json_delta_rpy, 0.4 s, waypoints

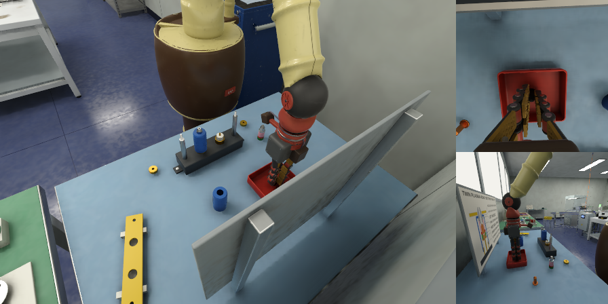R 628 -221 851, 0 0 -100, -13 -99 0, 9. Camera 785 -570 1377, -46 45 -76, 67 74 4

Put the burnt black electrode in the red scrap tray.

{"arm": {"position": {"x": -0.2, "y": 0.2, "z": -1.2}, "rotation": {"roll": -0.2, "pitch": -0.3, "yaw": 0.1}, "grip": 0.20}}
